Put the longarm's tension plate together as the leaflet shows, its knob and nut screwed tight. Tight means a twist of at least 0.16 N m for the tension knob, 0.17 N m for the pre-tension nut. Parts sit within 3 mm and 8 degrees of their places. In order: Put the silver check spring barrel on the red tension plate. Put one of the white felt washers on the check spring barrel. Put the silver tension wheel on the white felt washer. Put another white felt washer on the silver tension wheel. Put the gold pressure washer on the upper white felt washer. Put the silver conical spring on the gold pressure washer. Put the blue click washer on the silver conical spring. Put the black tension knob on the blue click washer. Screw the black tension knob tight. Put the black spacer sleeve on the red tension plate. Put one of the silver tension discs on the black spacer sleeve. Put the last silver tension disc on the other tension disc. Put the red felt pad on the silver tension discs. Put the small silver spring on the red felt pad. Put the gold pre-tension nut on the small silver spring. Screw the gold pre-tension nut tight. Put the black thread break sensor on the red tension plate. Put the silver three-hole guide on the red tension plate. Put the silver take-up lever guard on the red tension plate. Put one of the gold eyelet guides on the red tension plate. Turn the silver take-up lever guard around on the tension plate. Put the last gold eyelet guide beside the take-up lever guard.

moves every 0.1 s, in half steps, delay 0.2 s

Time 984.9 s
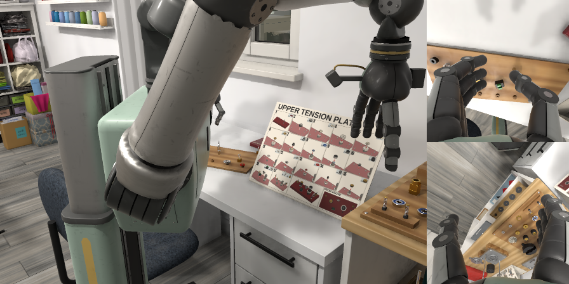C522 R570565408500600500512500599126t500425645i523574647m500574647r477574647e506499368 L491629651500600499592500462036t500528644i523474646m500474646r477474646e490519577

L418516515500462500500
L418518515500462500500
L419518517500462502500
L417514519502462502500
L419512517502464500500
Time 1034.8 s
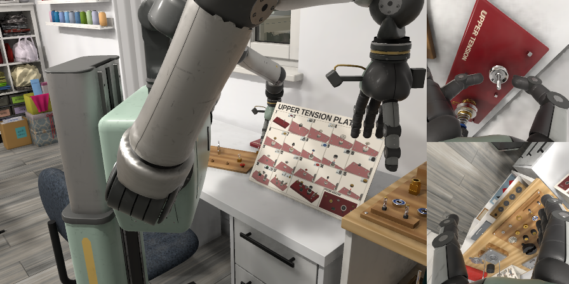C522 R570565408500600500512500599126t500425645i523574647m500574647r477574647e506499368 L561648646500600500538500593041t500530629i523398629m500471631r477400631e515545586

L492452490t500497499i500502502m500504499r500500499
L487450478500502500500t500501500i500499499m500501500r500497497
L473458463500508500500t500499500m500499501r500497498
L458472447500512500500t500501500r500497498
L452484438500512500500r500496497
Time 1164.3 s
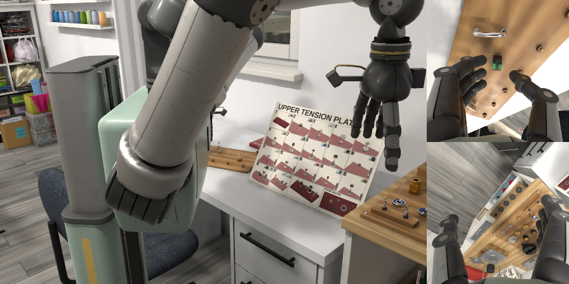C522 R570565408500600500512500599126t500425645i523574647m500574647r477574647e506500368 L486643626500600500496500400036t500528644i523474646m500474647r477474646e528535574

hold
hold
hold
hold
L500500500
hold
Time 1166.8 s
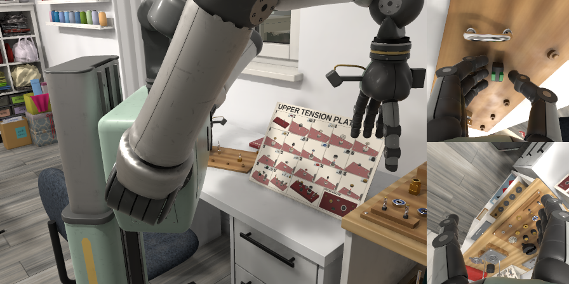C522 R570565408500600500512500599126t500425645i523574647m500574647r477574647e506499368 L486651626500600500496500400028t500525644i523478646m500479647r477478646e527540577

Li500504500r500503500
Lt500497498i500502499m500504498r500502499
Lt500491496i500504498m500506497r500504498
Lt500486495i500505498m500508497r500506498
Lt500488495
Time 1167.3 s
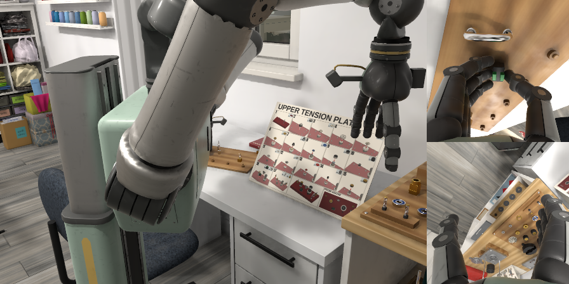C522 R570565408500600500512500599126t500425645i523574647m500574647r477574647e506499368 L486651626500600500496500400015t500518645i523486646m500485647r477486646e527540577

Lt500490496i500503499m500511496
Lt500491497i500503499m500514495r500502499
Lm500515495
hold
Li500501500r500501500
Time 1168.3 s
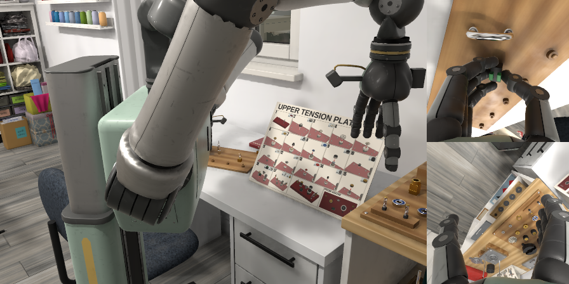C522 R570565408500600500512500599126t500425645i523574647m500574647r477574647e506499368 L486650626500600500499500400013t500513643i523492644m500483648r477493644e527539577

L504444500500472502500
L510448500500468502500t500493497m500516494
L516456499500466502500
L526468501502464504500
L534480503502464504500e515488477
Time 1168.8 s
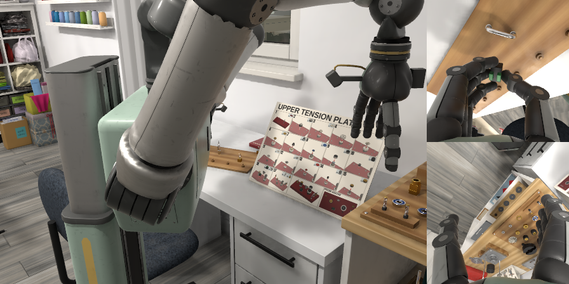C522 R570565408500600500512500599126t500425645i523574647m500574647r477574647e506499368 L487638626498600500522501402013t500513643i523492644m500483648r477493644e528531571

L538488503500464502500
L538490505500464502500
L538490503502464504500
L540490503502466504500
L540492503502466502500
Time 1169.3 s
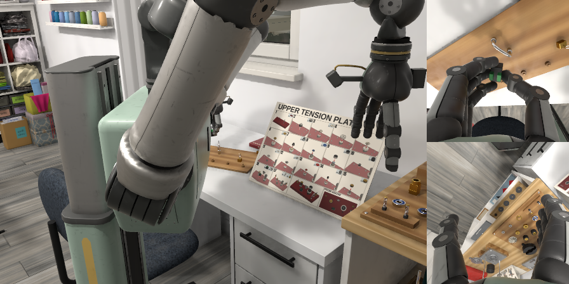C522 R570565408500600500512500599126t500425645i523574647m500574647r477574647e506500368 L496632627495600500553503415013t500513643i523492644m500483648r477493644e530526566

L538494505502464502500
L536494505502464502500
L538494505500464502500
L540492505500466502500
L540492503502466502500
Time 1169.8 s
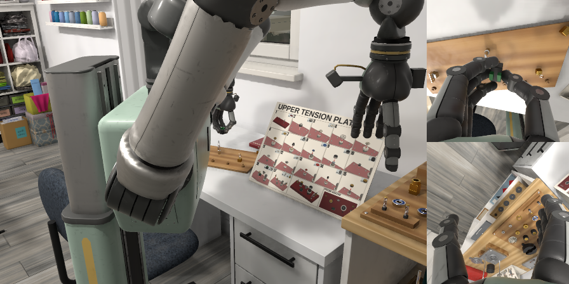C522 R570565408500600500512500599126t500425645i523574647m500574647r477574647e506499368 L507631629492600499578506438013t500513643i523492644m500483647r477493644e531523562

L542496501502464502500
L544500498502464504500e504502500
L544504498502464504500e506506502
L544506498502464502500
L546506498502466502500t500493498m500516494
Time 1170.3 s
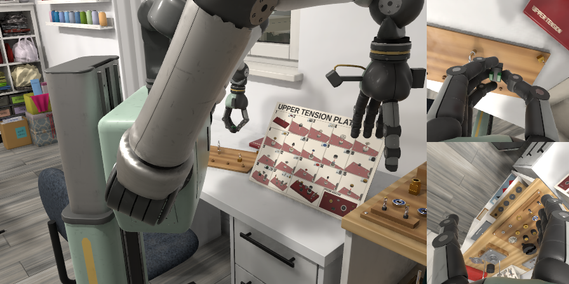C522 R570565408500600500512500599126t500425645i523574647m500574647r477574647e506499368 L519630629490599497594509468013t500513643i523492644m500483647r477493644e530521561

L548504496500466502500
L550502496500464502500
L550502498502464502500
L548504498502464502500
L546506498502464502500t500494498r500499501
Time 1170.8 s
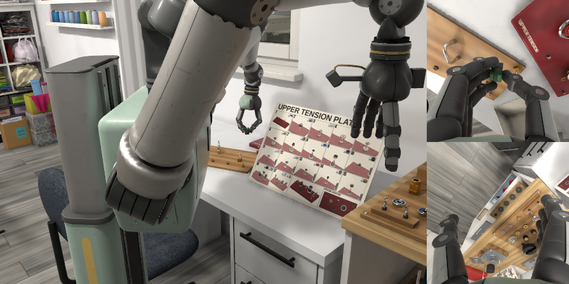C522 R570565408500600500512500599126t500425645i523574647m500574647r477574647e506499368 L532632629489599494599511501013t500514644i523492644m500484647r477493644e529522562

L546504498502464502500i500499501m500514495
L548502498500466502500
L548504498500466504500t500495499m500512496
L546504500502464504500i500499501
L542510501502466502500t500496498m500511496r500499500
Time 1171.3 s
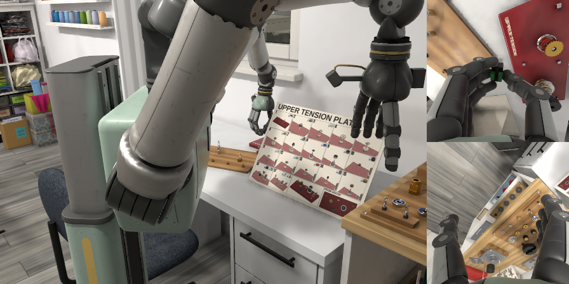C522 R570565408500600500512500599126t500425645i523574647m500574647r477574647e506499368 L546634629488599491593514534013t500515644i523491645m500484647r477492645e528524566

L534516501502472500500t500496499i500498501m500509497r500498501
L522524505502476502500t500497499m500508498
L514528508502480502500r500498501
L508526506500486500500i500498501m500507498
L504518504500492498500t500497499i500498500r500498500
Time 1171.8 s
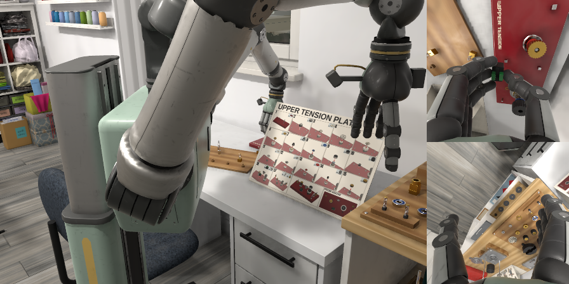C522 R570565408500600500512500599126t500425645i523574647m500574647r477574647e506499368 L557638630488599489579516559014t500516645i523490646m500485647r477491645e528530570

L500506502t500498499i500498500m500506498
hold
L498498498500500500500t500497498m500507497
L498498498t500494498i500501500m500508497r500501500
Lt500491497i500503499m500509497r500503499
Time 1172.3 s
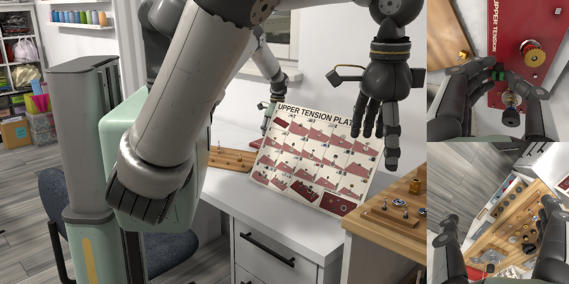C522 R570565408500600500512500599126t500425645i523574647m500574647r477574647e506499368 L558643631489599488574516565015t500517645i523488646m500485648r477489646e528534573

Lt500488495i500504498m500510496r500504498
L498498498502500500500t500489496r500503499
L498500496504500498500t500491497i500502500m500511496
L498502496504500496500t500493497
L498502496506500496500t500494498
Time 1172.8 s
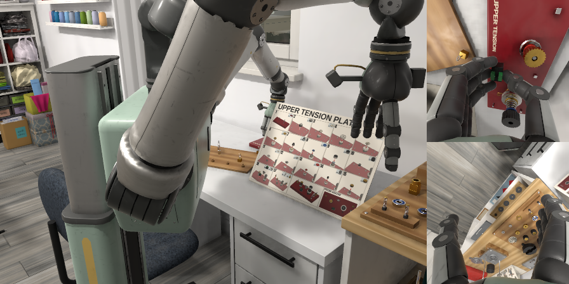C522 R570565408500600500512500599126t500425645i523574647m500574647r477574647e506499368 L558643631489599489574516565013t500514644i523491644m500484648r477492644e528534573

L498506498508498494500t500495498i500499500m500510496r500499500
L498508498508498494500t500496499m500510497r500499501
L496508496508500494500i500498500m500509497r500498501
L496504496508500494500t500496499
L498502496506500496500t500496499
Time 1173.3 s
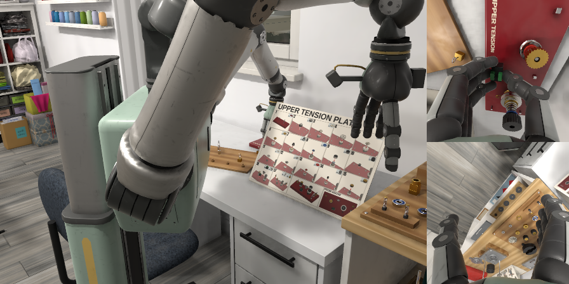C522 R570565408500600500512500599126t500425645i523574647m500574647r477574647e506499368 L558645631494600494574509567013t500515644i523491645m500484648r477492645e528531571

L500500498504500498500t500497499
L498500498m500510497
Lm500509497
L498498498
hold
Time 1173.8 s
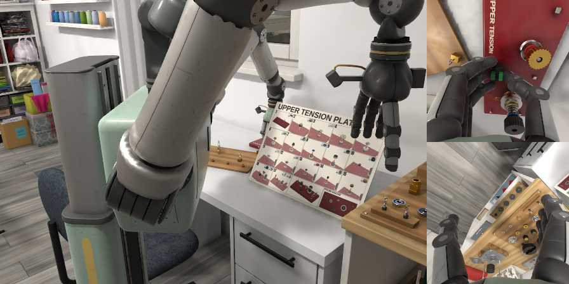C522 R570565408500600500512500599126t500425645i523574647m500574647r477574647e506499368 L558646630497600499574503567014t500516645i523489645m500484648r477491645e528530570

hold
L498498498498500500500
L500498498494502502500
L500500498
L498500498
L496502498
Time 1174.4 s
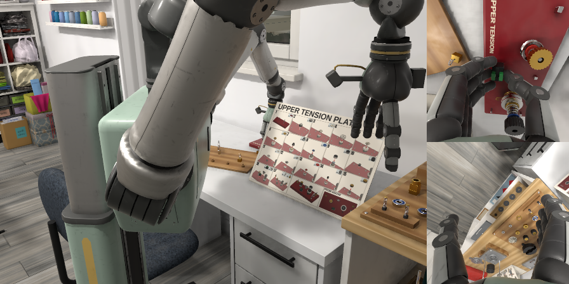C522 R570565408500600500512500599126t500425645i523574647m500574647r477574647e506499368 L558646630496600496575505566014t500516645i523489645m500485648r477491645e528531571

L496504498
L496506498
L496508500t500495498m500509497
L498506500t500494498
L498502498
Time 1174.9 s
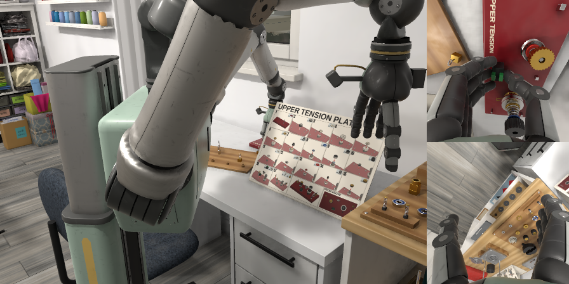C522 R570565408500600500512500599126t500425645i523574647m500574647r477574647e506499368 L558648630496600496575506566014t500516645i523489645m500485647r477491645e528531571

L498500498
L498502498
hold
Lt500494498
hold
